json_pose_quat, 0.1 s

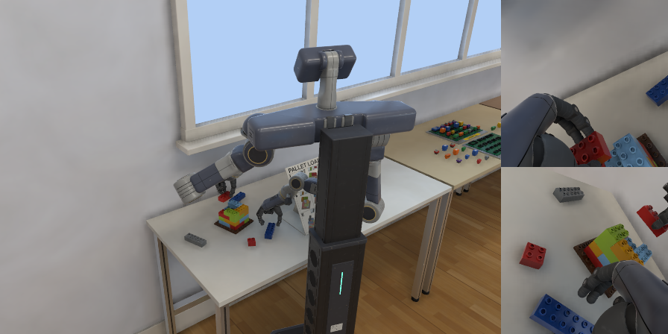R 297 99 833, 0 0 -100, 48 88 0, 52, tips 15 13 124, 23 80 125, 7 80 126, -10 41 66, -22 39 60. L 442 251 923, 0 -1 -100, -82 -58 0, 25, tips 15 -27 124, 24 -67 125, 6 -68 125, -10 -42 56, -22 -42 51. Base. Camera -1215 609 1917, 86 -24 -46, -28 -96 -1
{"right": {"position": [0.297, 0.099, 0.833], "rotation": [0.000, 0.248, 0.969, 0.000], "gripper": 0.052, "thumb": [0.015, 0.013, 0.124], "index": [0.023, 0.080, 0.125], "middle": [0.007, 0.080, 0.126], "ring": [-0.010, 0.041, 0.066], "little": [-0.022, 0.039, 0.060]}, "left": {"position": [0.442, 0.251, 0.923], "rotation": [0.002, 0.888, -0.460, 0.003], "gripper": 0.025, "thumb": [0.015, -0.027, 0.124], "index": [0.024, -0.067, 0.125], "middle": [0.006, -0.068, 0.125], "ring": [-0.010, -0.042, 0.056], "little": [-0.022, -0.042, 0.051]}, "base": [0.000, 0.000, 0.000]}

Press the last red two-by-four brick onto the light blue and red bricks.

{"right": {"position": [0.297, 0.098, 0.833], "thumb": [0.016, 0.014, 0.124], "ring": [-0.010, 0.041, 0.065], "little": [-0.021, 0.039, 0.060]}, "left": {"position": [0.440, 0.256, 0.890], "rotation": [0.003, 0.892, -0.453, 0.000], "gripper": 0.011, "thumb": [0.019, -0.058, 0.111], "index": [0.022, -0.050, 0.119], "middle": [0.006, -0.052, 0.119], "ring": [-0.011, -0.042, 0.057]}}
